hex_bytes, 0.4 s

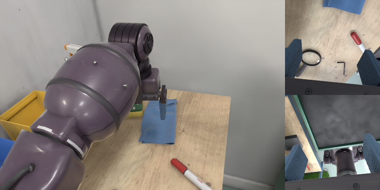R 588 298 365, 0 100 0, 93 0 -36, 94. L -39 326 398, 1 100 1, 99 0 -17, 94. Camera 1385, -6 57 82, 99 11 0

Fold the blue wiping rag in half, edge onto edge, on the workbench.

8008008008008008000007EF8057F5800800800006
